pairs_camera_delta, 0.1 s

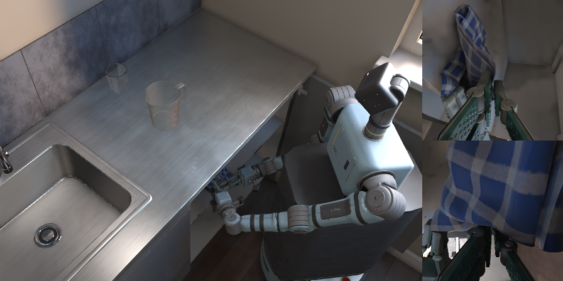R 44 203 1812, -90 40 -19, 8 57 82, 3. L 11 179 1718, -30 -52 80, -6 -82 -56, 2. Camera 2090, 4 -62 -78

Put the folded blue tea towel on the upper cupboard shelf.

R: position x=+4 y=+11 z=-13 rotation rx=-0.1 ry=-1.2 rz=-2.3 grip=+2 | L: position x=+0 y=+0 z=+0 grip=-2
